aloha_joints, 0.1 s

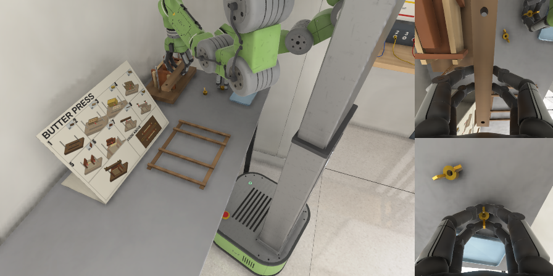R joints -8 -41 75 50 149 101 -140, 390 -157 20, 0 0 -100, 46 -89 0, 0, tips 19 -6 145, 18 7 145, -18 7 145, -18 -6 145. L joints -22 -5 72 35 50 -132 87, 492 22 163, -6 0 -100, -96 -28 6, 25, tips 19 20 146, 18 -22 145, -18 -21 146, -18 20 146. Torso joints 803. Base. Camera -200 742 819, 41 -54 -74, -79 -61 0
[-0.389, -0.093, 1.256, 0.611, 0.870, -2.304, 1.522, 0.20, 0.019, 0.020, 0.146, 0.018, -0.022, 0.145, -0.018, -0.021, 0.146, -0.018, 0.020, 0.146, -0.135, -0.718, 1.309, 0.866, 2.596, 1.757, -2.451, 0.00, 0.019, -0.006, 0.145, 0.018, 0.007, 0.145, -0.018, 0.007, 0.145, -0.018, -0.006, 0.145, 0.803, 0.000, 0.000, 0.000]

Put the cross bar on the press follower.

[-0.429, 0.053, 1.185, 0.548, 0.826, -2.270, 1.535, 0.08, 0.018, -0.008, 0.132, 0.019, 0.015, 0.125, -0.017, 0.017, 0.126, -0.017, -0.017, 0.126, -0.135, -0.718, 1.309, 0.866, 2.597, 1.757, -2.452, 0.00, 0.019, 0.021, 0.126, 0.018, -0.034, 0.114, -0.018, -0.033, 0.114, -0.018, 0.035, 0.113, 0.803, 0.000, 0.000, 0.000]
